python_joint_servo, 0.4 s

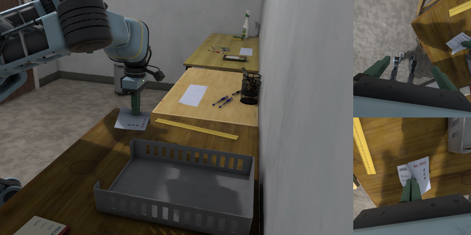R joints -21 135 49 108 110 -70 95, 507 -263 92, 0 0 -100, -71 -71 0, 2. L joints 140 8 -73 94 108 -107 90, 424 -19 262, 0 0 -100, 0 -100 0, 110. Torso joints 303. Camera 100 -1141 491, 50 77 -40, 85 -52 5
right.servo_j([-0.373, 2.362, 0.856, 1.877, 1.914, -1.221, 1.665])
right.gripper.move(0.002)
left.servo_j([2.446, 0.148, -1.282, 1.637, 1.891, -1.869, 1.579])
left.gripper.move(0.110)
torso.move(0.303)

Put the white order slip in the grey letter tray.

right.servo_j([-0.300, 2.319, 0.900, 1.852, 1.970, -1.340, 1.609])
right.gripper.move(0.005)
left.servo_j([2.443, 0.149, -1.284, 1.639, 1.889, -1.867, 1.579])
torso.move(0.305)
